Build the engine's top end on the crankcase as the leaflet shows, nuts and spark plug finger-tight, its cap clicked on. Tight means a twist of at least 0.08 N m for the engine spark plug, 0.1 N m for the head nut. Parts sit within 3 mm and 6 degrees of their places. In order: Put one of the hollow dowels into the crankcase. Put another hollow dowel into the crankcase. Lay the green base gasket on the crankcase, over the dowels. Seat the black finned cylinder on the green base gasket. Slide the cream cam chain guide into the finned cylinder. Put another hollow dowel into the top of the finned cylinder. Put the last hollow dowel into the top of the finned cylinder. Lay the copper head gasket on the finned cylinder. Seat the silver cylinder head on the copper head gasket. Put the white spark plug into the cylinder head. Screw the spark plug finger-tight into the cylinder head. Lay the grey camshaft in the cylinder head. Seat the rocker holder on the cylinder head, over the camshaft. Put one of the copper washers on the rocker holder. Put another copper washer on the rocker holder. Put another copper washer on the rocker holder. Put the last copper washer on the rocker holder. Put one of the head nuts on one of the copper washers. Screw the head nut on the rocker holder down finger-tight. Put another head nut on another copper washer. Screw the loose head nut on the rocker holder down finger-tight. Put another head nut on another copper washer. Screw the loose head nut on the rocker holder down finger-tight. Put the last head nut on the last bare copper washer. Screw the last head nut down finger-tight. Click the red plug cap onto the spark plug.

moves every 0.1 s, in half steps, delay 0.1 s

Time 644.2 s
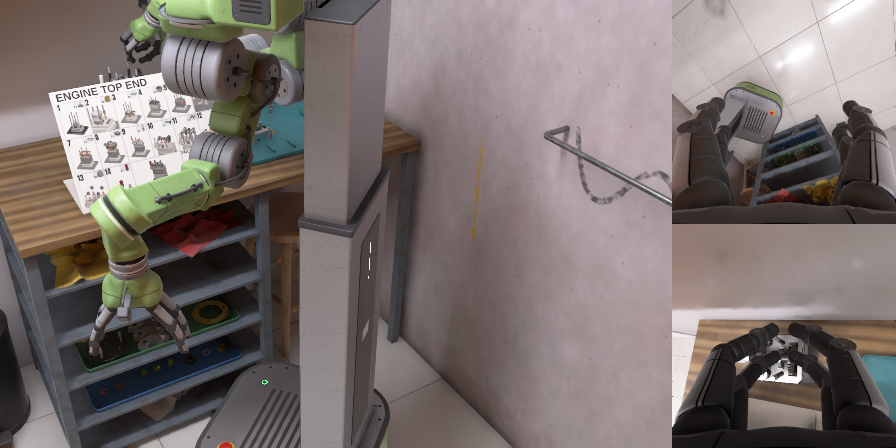C532 R363680748449578538577521560010t518487646i518513646m482513647r482487646e449653673 L422712488500600500400500494126t518574647i518426647m482426647r482574647e450662559

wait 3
R504498499
R506498498
hold
hold
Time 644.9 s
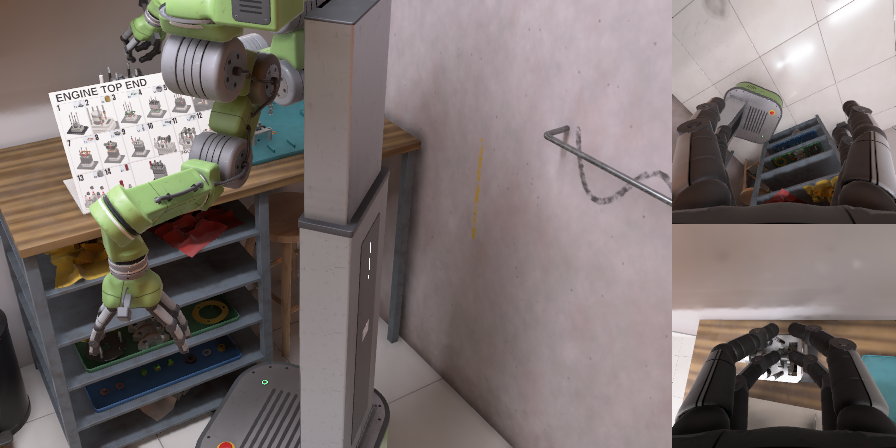C532 R363680748449578538577521560010t518487646i518513646m482513647r482488646e449653673 L422712488500600500400500494126t518574647i518426647m482426647r482574647e450662559

hold
R513498506501500497500t500494500i500506500m500506500r500494500
R528500511t500488500i500512500m500512500r500488500
R545502517502498495500t500484500i500517500m500517500r500483500
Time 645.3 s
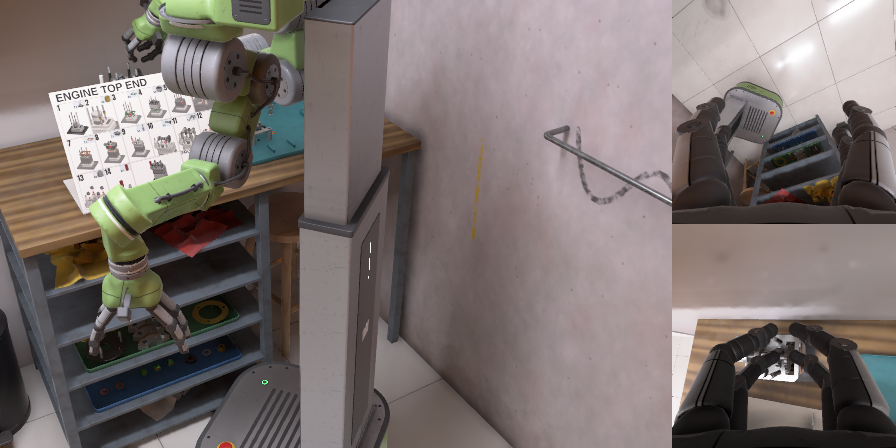C532 R365680748450578538577520560015t518484646i518515646m482515647r482485646e449653673 L422712488500600500400500494126t518574647i518426647m482426647r482574647e450662559

R563504523503498490500t500482500i500519500m500519500r500481500
R579510525502498488500t500482500i500519500m500519500r500481500
R592522522501496487500t500482500i500519500m500519500r500481500e532528498 Le500498500
R602538513501494487500t500486500i500516500m500515500r500484500e539536489
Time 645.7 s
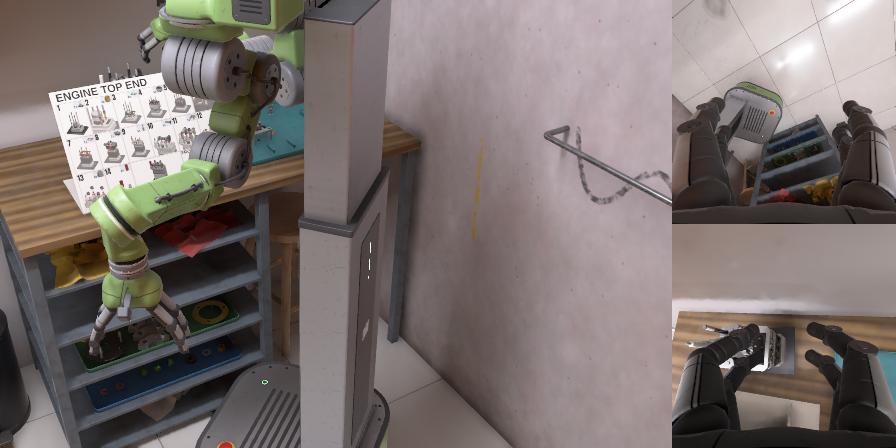C532 R379682753455581538577514562058t518463646i518536647m482536647r482464647e454654673 L422712488500600500400500494126t518574647i518426647m482426647r482574647e450662559

R603550505501492487500t500491500i500510500m500510500e544530481
R600562493497492488500e545528472 Le500500500
R599564483496494489500
R598566476496494489500
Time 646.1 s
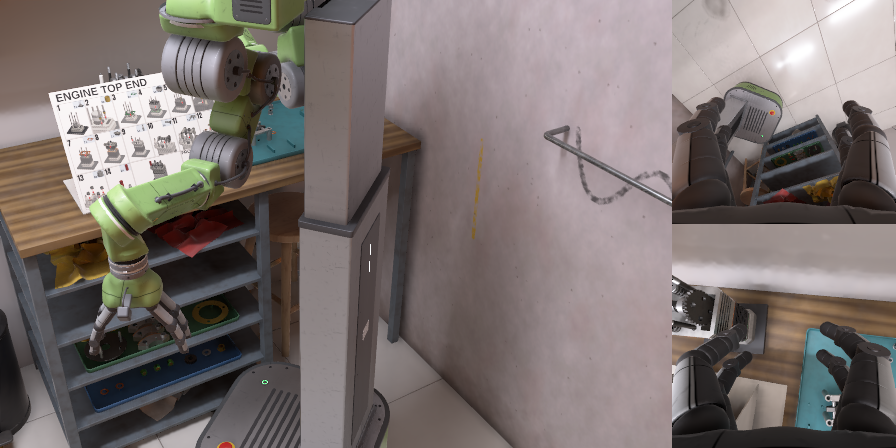C532 R401693753460584535575508566081t518451646i518548647m482548647r482451647e463661669 L422712488500600500400500494126t518574647i518426647m482426647r482574647e450662559

R597564474496494491500
R600560471496498491500
R602554470496500491500
R604546470496500491500
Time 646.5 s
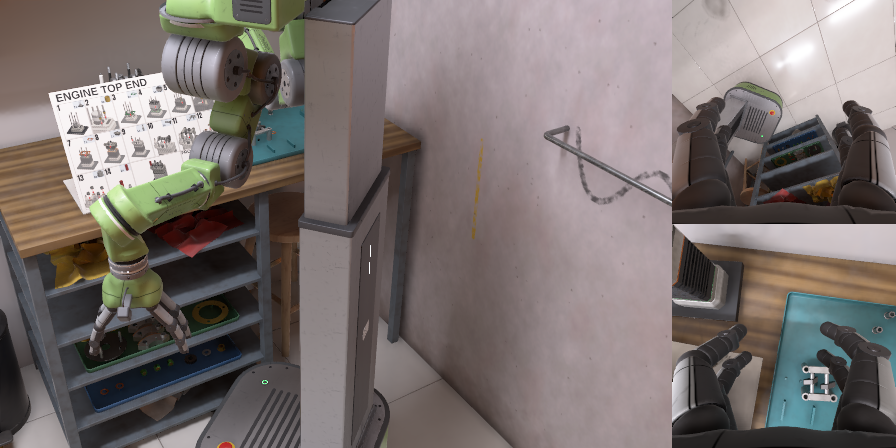C532 R422707748464588532573505568082t518451646i518549647m482549647r482451647e472666659 L422712488500600500400500494126t518574647i518426647m482426647r482574647e450661559

R604540470496502491500
R593534474499504492500
R578532480499504492500
R555536487500504494500
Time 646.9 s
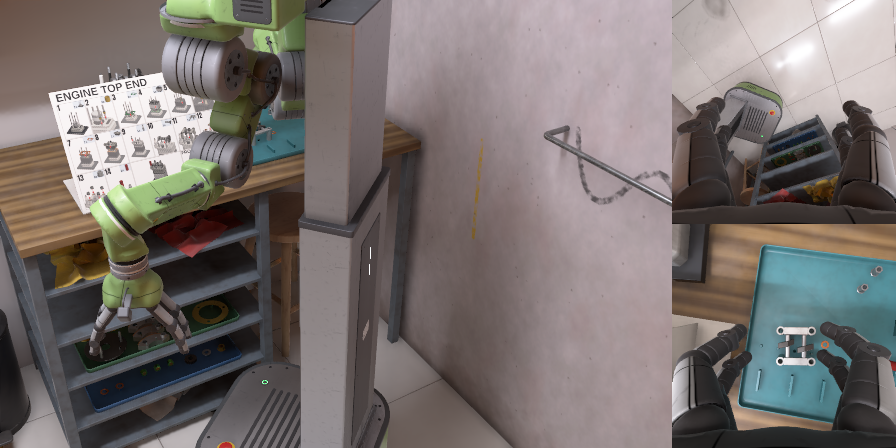C532 R442715742469590531574502567082t518451646i518549647m482549647r482451647e477668648 L422712488500600500400500494126t518574647i518426647m482426647r482574647e450661559

R532538494
R513538499
R504532500
R502524499
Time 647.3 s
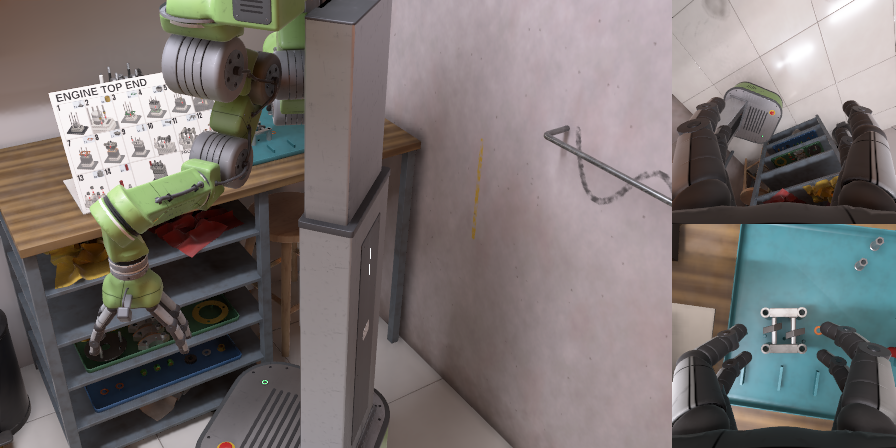C532 R448723741471590532575501566082t518451646i518549647m482549647r482451647e478670645 L422712488500600500400500494126t518574647i518426647m482426647r482574647e450661559

R500516500
hold
hold
hold
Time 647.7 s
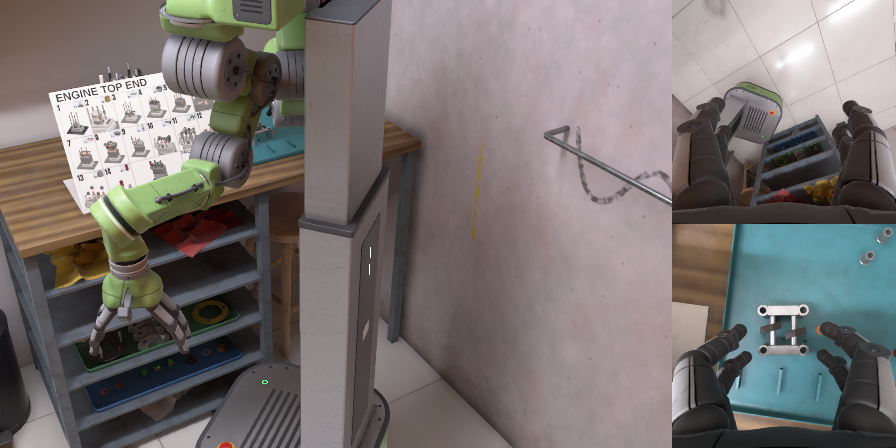C532 R448726741472591532575500566082t518451646i518549647m482549647r482451647e478671645 L422712488500600500400500494126t518574647i518426647m482426647r482574647e450661559

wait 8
R500502500
hold
R500500500
hold
hold
R498508501500502500500
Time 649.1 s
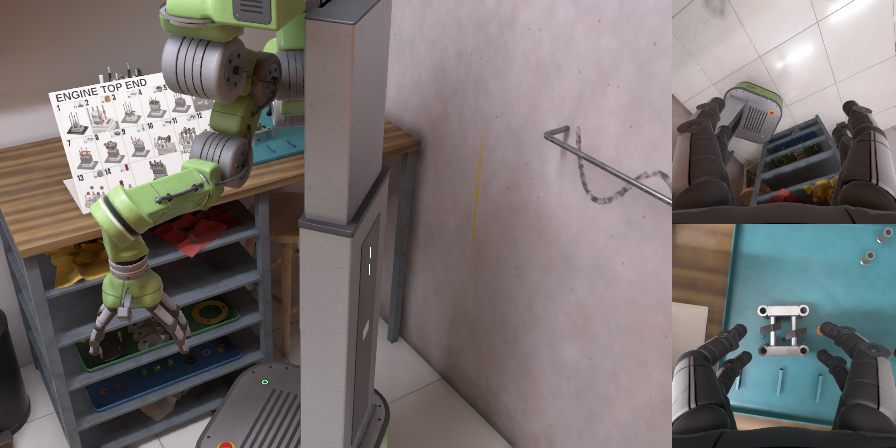C532 R448726741472591532575500566082t518451646i518549647m482549647r482451647e478671645 L422712488500600500400500494126t518574647i518426647m482426647r482574647e450661559

R497520503500504500500
R499528503
R501530502
R500528500
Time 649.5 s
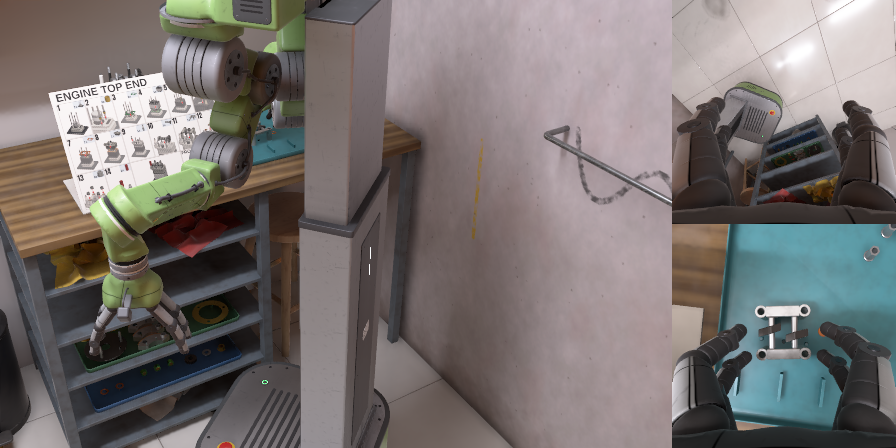C532 R448729741472591532576501565082t518451646i518549647m482549647r482451647e478672645 L422712488500600500400500494126t518574647i518426647m482426647r482574647e450661559

R500522500
R501516497
R502510499
hold
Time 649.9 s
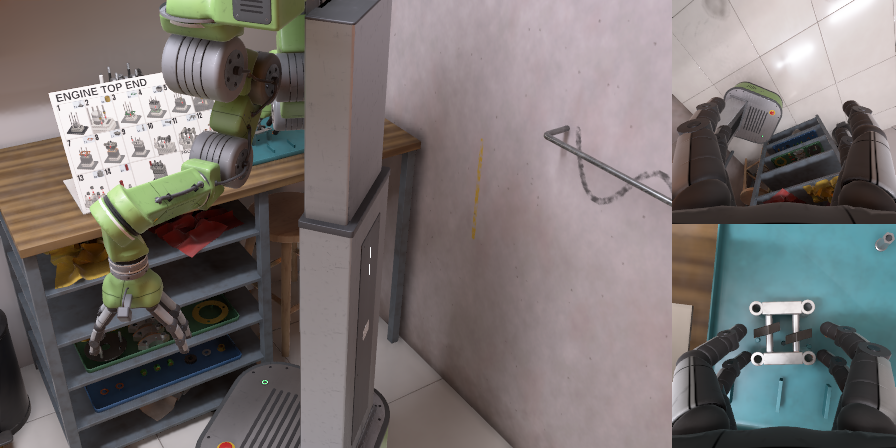C532 R448734741472591532576501565082t518451646i518549647m482549647r482451647e478674645 L422712488500600500400500494126t518574647i518426647m482426647r482574647e450661559

R500502500
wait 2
Rt500504500i500497500m500498500r500503500
Rt500509500i500492500m500492500r500509500
Rt500512500i500488500m500489500r500512500
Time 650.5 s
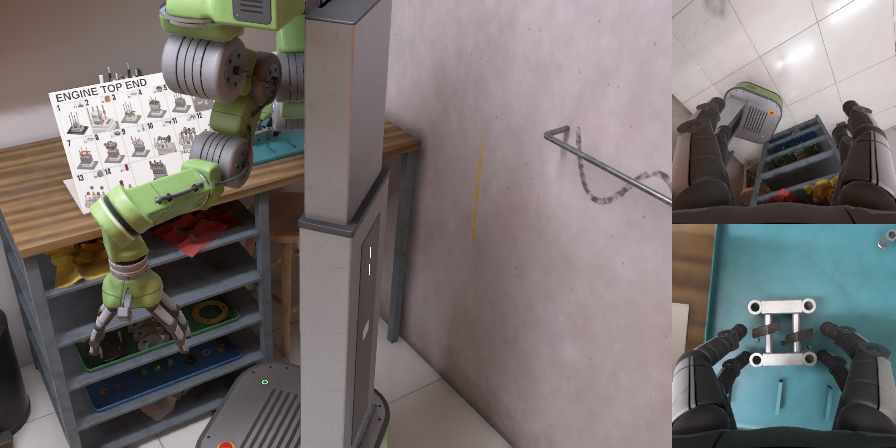C532 R448735741472591532576500565081t518452646i518548647m482549647r482451647e478674645 L422712488500600500400500494126t518574647i518426647m482426647r482574647e450661559

Rt500505500i500494500m500494500r500506500
Rt500502500i500494500m500494500r500507500
Rt500508499i500486498m500484498r500517498
Rt500516497i500475495m500473495r500528495
Rt500516497m500473494r500528494
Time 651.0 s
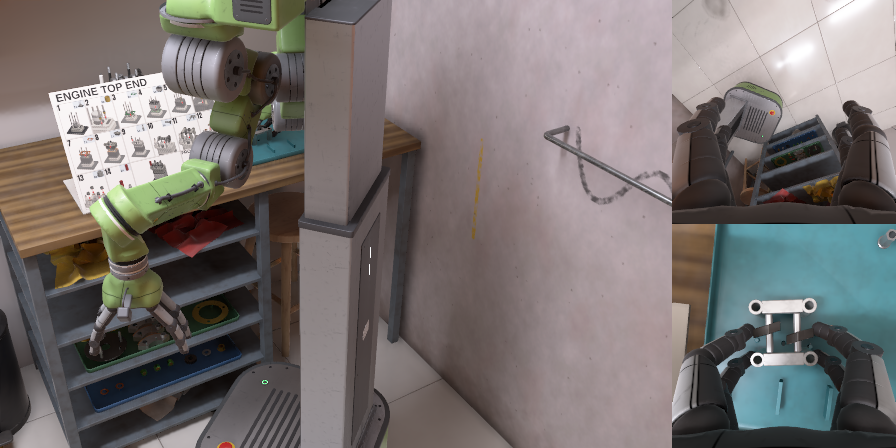C532 R448735741472591532576501564061t518461646i518538647m482541647r482459647e478674645 L422712488500600500400500494126t518574647i518426647m482426647r482574647e450661559

hold
Rm500474495
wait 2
R500490500
R500480500
R498466501500498500500
R492456501499492498500
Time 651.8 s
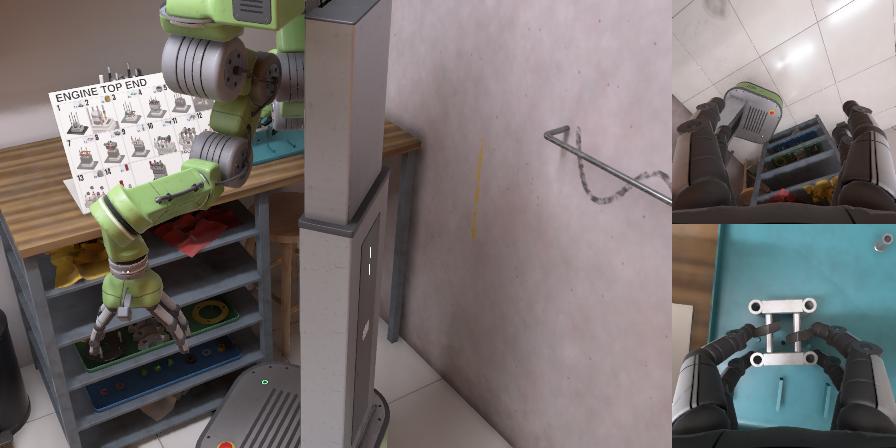C532 R448733741472591532576501565061t518461646i518538647m482540647r482459646e478673645 L422712488500600500400500494126t518574647i518426647m482426647r482574647e450661559

R473444502499478498500
R451436506499462498500
R431432510499446498500
R419428513498434501500e479478577
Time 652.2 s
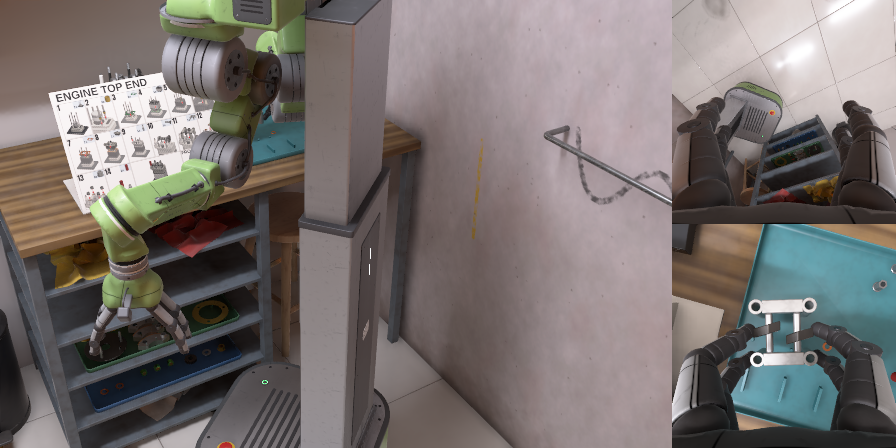C532 R440721742468591526562499578061t519461646i518538647m482540647r482459646e477670650 L422712488500600500400500494126t518574647i518426647m482426647r482574647e450661559

R415424514496428501500e471470591
R416420516494426502500e464460600
R419418517494426502500
R422418516495426504500
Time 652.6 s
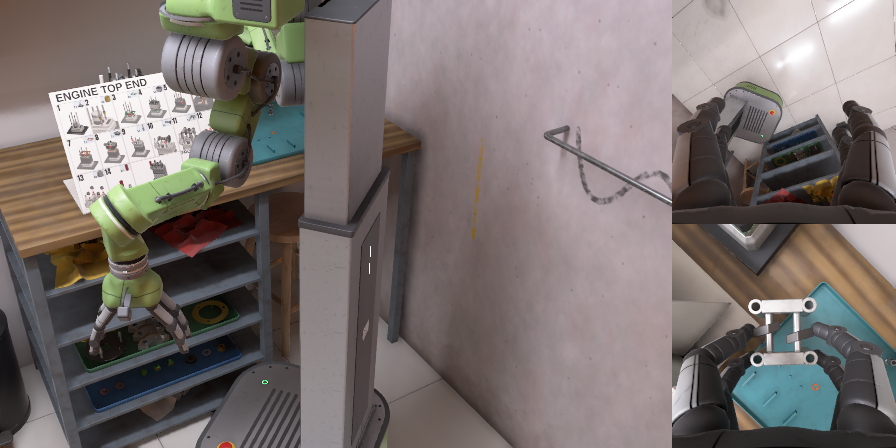C532 R422706745460592504515502599061t519461646i518538647m482540647r482459646e471664667 L422712488500600500400500494126t518574647i518426647m482426647r482574647e450661559

R425416510498426505500
R427416505501428504500
R429422500503436503500
R430430497504448505500
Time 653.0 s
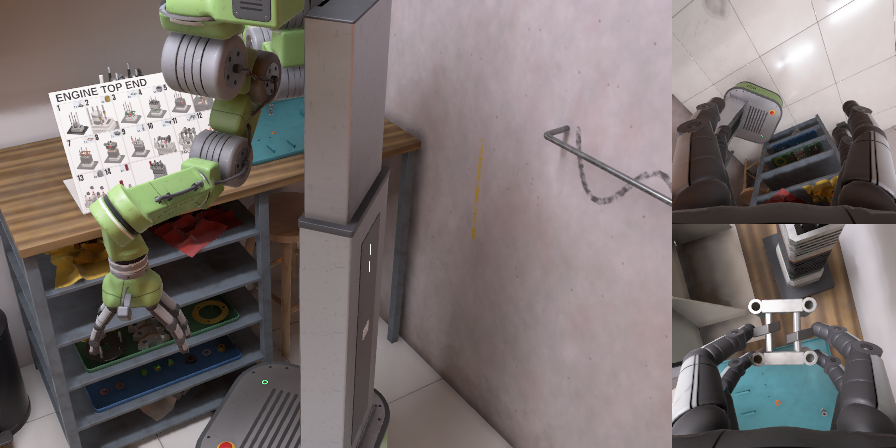C532 R406689746462591482463503593061t519461646i518538647m482540647r482459646e461650686 L422712489500600500400500494126t518574647i518426647m482426647r482574647e450661559

R438446495504466505500
R443460492503484503500
R447470491
R450474494
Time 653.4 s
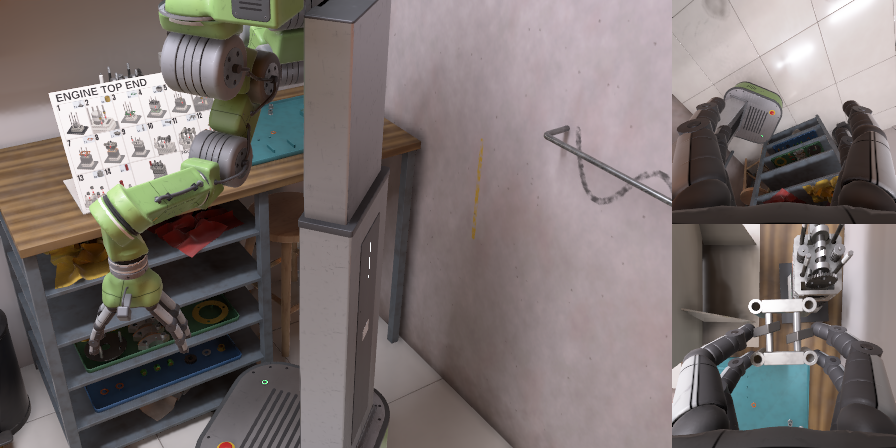C532 R393680745465591476443500582061t519461646i518538647m482540647r482459646e452640694 L422712488500600500400500494126t518574647i518426647m482426647r482574647e450661559

R455484494
R457492493
R464496495
R473496496e484502504
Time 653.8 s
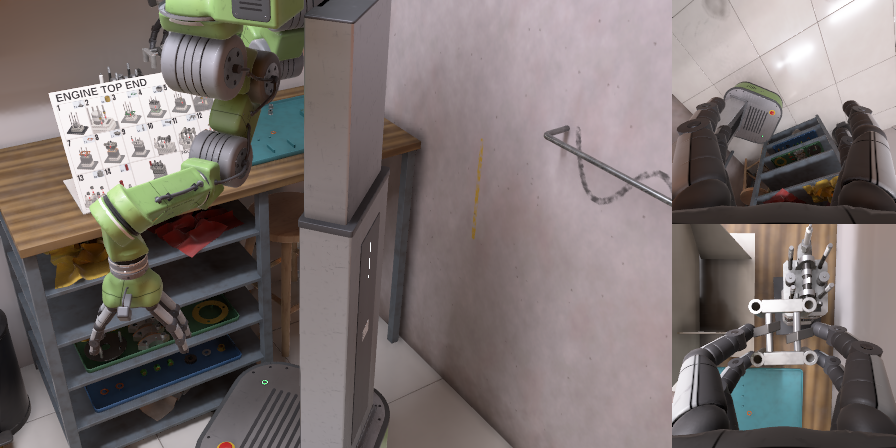C532 R383678745465591476444501583061t519461646i518538647m482540647r482459646e446637696 L422712488500600500400500494126t518574647i518426647m482426647r482574647e450661559

R488496496e493504503
Re498504501
R501494497
hold
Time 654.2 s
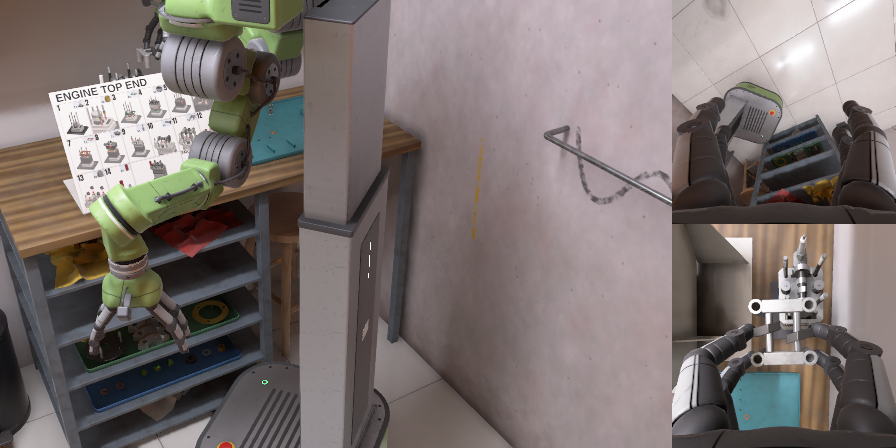C532 R380678744465591476444500583061t519461646i518538647m482540647r482459646e444637697 L422712488500600500400500494126t518574647i518426647m482426647r482574647e450662559

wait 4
R505496496
hold
hold
hold
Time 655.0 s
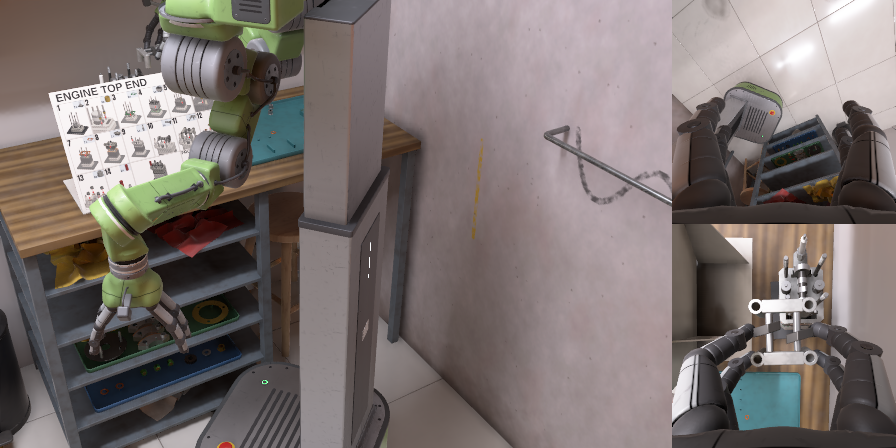C532 R380677744465591476444500583061t519461646i518538647m482540647r482459646e444637696 L422712488500600500400500494126t518574647i518426647m482426647r482574647e450662559

R501496497
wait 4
R490496495
R476496492
R459496488500498500500
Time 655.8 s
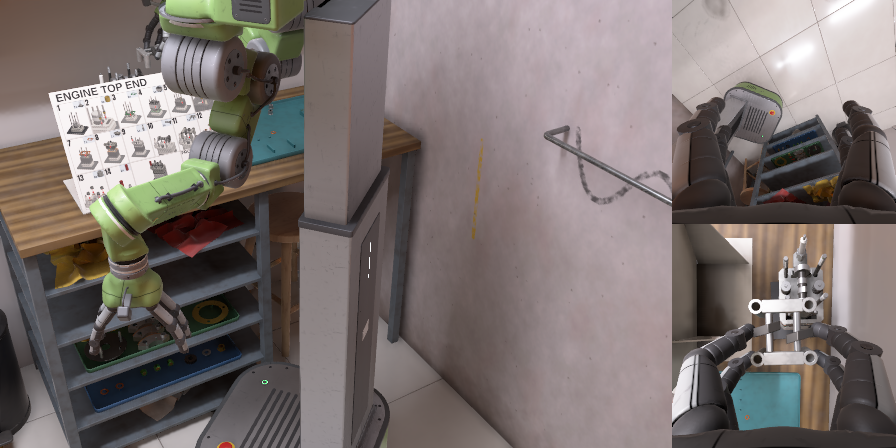C532 R379677744465591476444500583061t519461646i518538647m482540647r482459646e443637696 L422712488500600500400500494126t518574647i518426647m482426647r482574647e450662559

R447498486
R440498485500498500500
R441496487
R453496489501498502500
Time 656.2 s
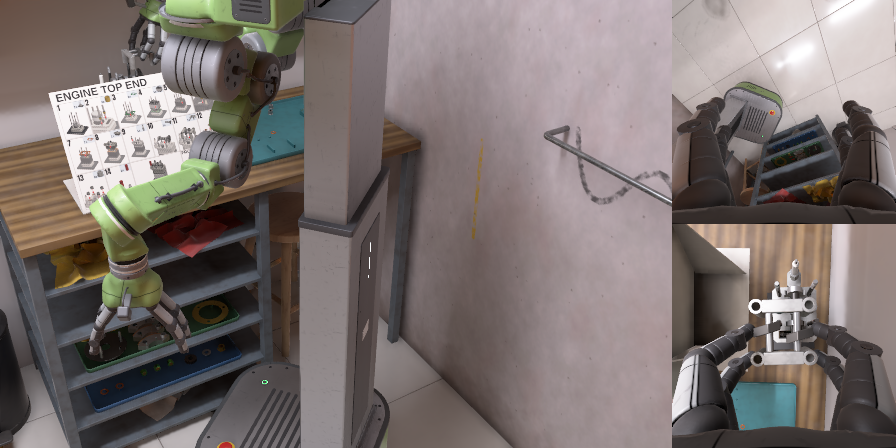C532 R368678742466591475443501582061t519461646i518538647m482540647r482459646e437635698 L422712488500600500400500494126t518574647i518426647m482426647r482574647e450662559

R467496492
R478498494
R484498493
R491502495
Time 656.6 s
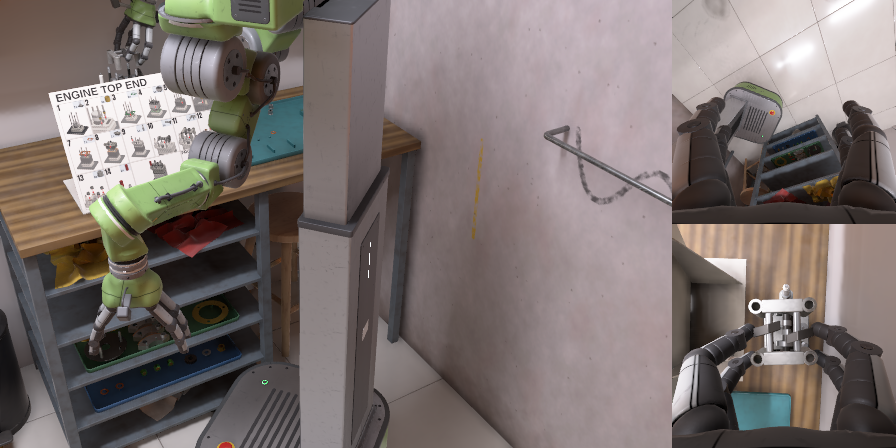C532 R360678740466591475442501581061t519461646i518538647m482540647r482459646e432633699 L422712488500600500400500494126t518574647i518426647m482426647r482574647e450662559

R497502497
R499504498
R501506497
R501506497
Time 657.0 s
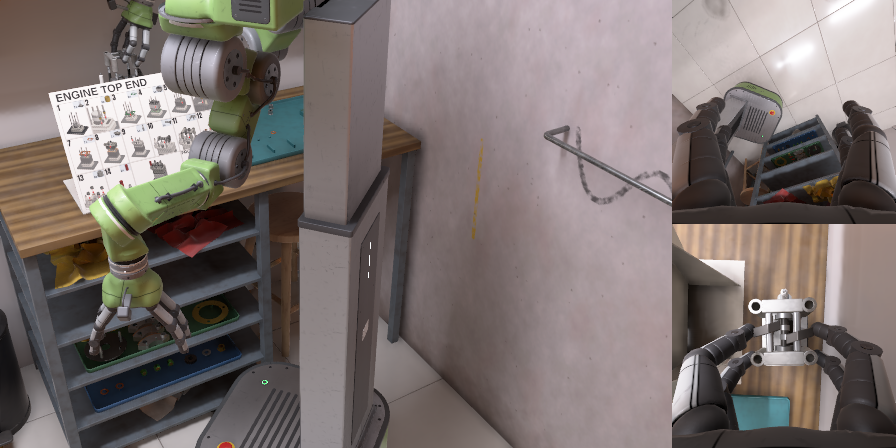C532 R358679740466591475442501581061t519461646i518538647m482540647r482459646e431633699 L422712488500600500400500494126t518574647i518426647m482426647r482574647e450662559

R504506499
R504506499
R501508497
R501504497
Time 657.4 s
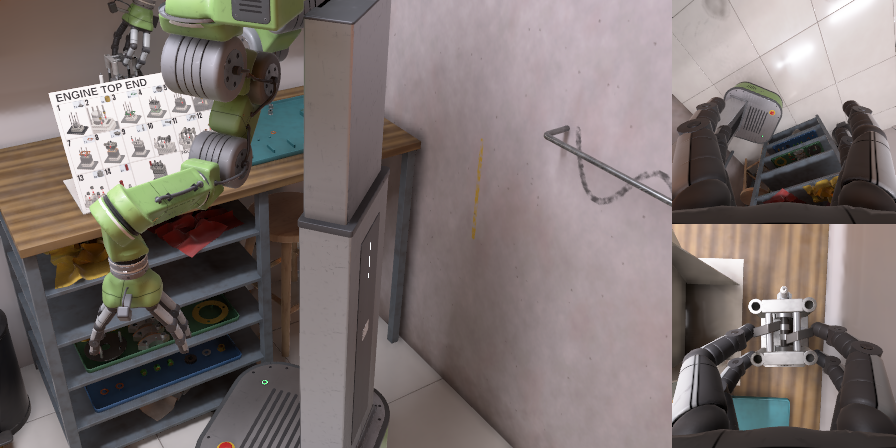C532 R358681740466590475442501581061t519461646i518538646m482540647r482459646e431634698 L422712488500600500400500494126t518574647i518426647m482426647r482574647e450662559

hold
hold
hold
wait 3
R501506497
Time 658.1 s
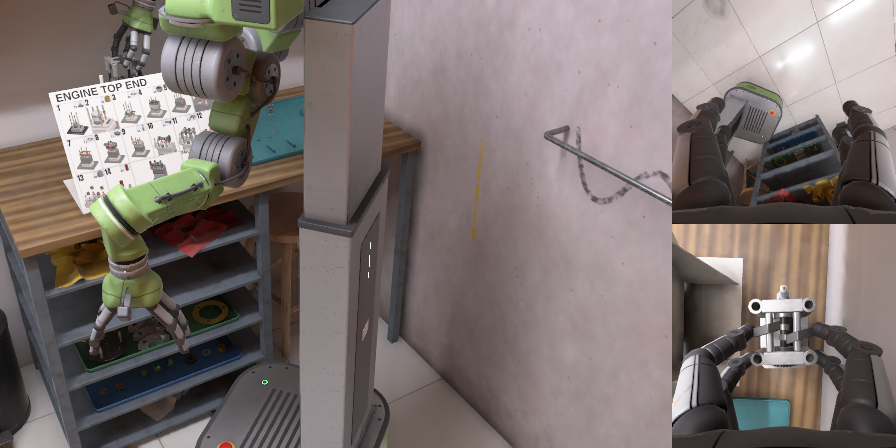C532 R358682740466591475442501581061t519461646i518538646m482540647r482459646e431635698 L422712488500600500400500494126t518574647i518426647m482426647r482574647e450662559

R503518497
R503528497
R501532497
R501526497
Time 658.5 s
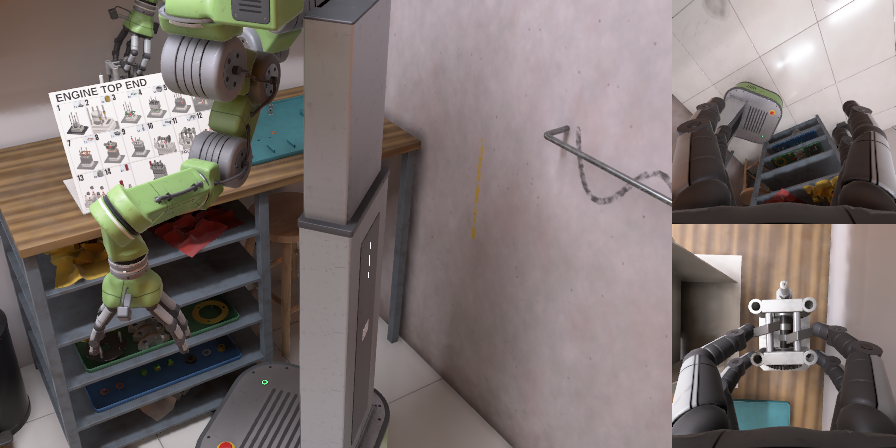C532 R358686740466591475442501581061t519461646i518538646m482540647r482459646e431637698 L422712488500600500400500494126t518574647i518426647m482426647r482574647e450662559

R501516497e498518501 Le500498500
R503510497
R503508497
R504510499
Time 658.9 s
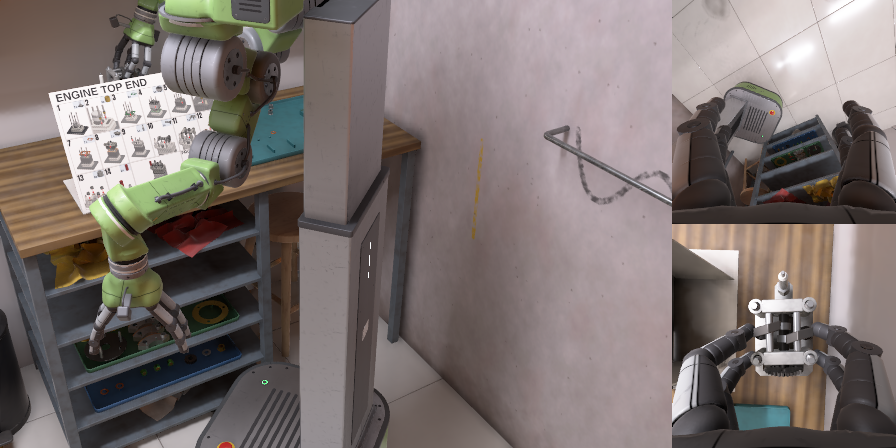C532 R358691740466590475442501581061t519461646i518538646m482540647r482459646e431641698 L422712488500600500400500494126t518574647i518426647m482426647r482574647e450661559

R501508497
R501502497
hold
hold
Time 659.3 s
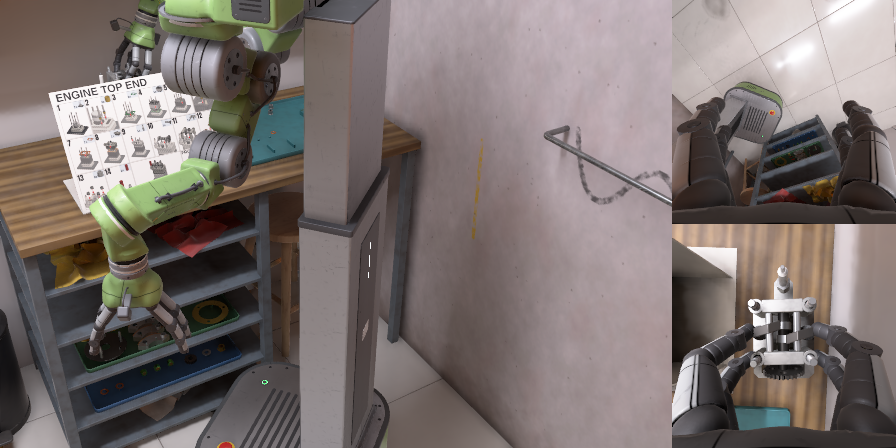C532 R358693740465590475442500581061t519461646i518538646m482540647r482459646e431642698 L422712488500600500400500494126t518574647i518426647m482426647r482574647e450661559

Rt500508499i500488498m500487498r500514498
Rt500499500i500499500m500499500r500500501
Ri500501500m500501500r500499500
Rt500498500i500502500m500501500r500499500
R501500497t500498500i500502500m500502500r500499500
Rt500498500i500502500m500502500r500498500
Rt500492500i500510500m500509500r500492500
Ri500511500m500507500
Ri500509500m500504500r500496500
